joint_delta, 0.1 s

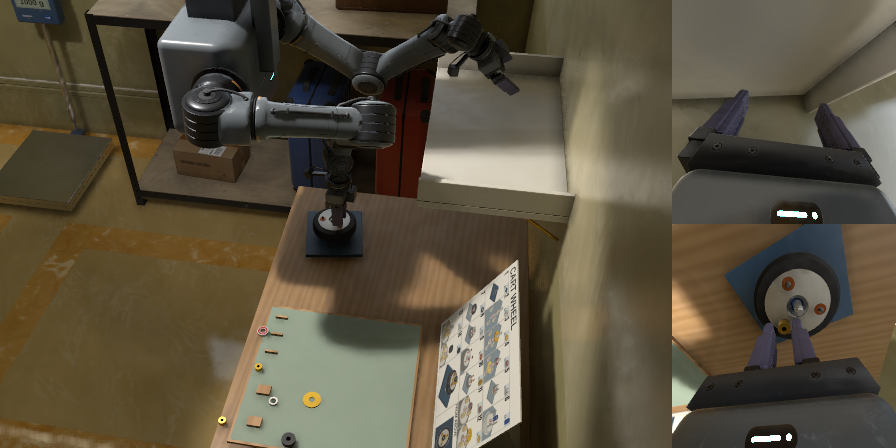R joints 86 -10 -131 106 -51 -14 -152, 256 29 96, 0 0 -100, 9 100 0, 25. L joints 46 12 -18 97 -28 -107 42, 662 243 462, 59 38 -71, -22 92 31, 94. Torso joints 618. Base. Camera 529 -1406 1459, -14 71 -69, 98 18 -2

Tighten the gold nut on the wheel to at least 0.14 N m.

R478507502485493489485500 B500500500
